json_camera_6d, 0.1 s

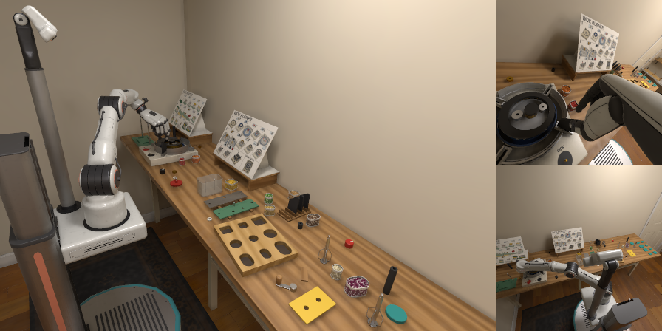R -533 -177 1729, 6 83 55, 97 9 -24, 10, tips 21 44 176, 22 89 178, 9 62 97, -14 59 84, -31 57 77. Base. Camera 748, 5 -91 -41
{"arm": {"position": [-0.533, -0.177, 1.729], "rotation": [0.252, -0.543, 0.801, 0.966, 0.091, -0.243], "gripper": 0.010, "thumb": [0.021, 0.044, 0.176], "index": [0.022, 0.089, 0.178], "middle": [0.009, 0.062, 0.097], "ring": [-0.014, 0.059, 0.084], "little": [-0.031, 0.057, 0.077]}, "base": [0.000, 0.000, 0.000]}

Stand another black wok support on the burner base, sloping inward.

{"arm": {"position": [-0.532, -0.189, 1.725], "rotation": [0.253, -0.541, 0.802, 0.966, 0.090, -0.244], "gripper": 0.008, "thumb": [0.021, 0.045, 0.176], "index": [0.022, 0.088, 0.178], "middle": [0.009, 0.060, 0.103], "ring": [-0.014, 0.058, 0.091], "little": [-0.030, 0.056, 0.083]}, "base": [0.000, 0.000, 0.000]}
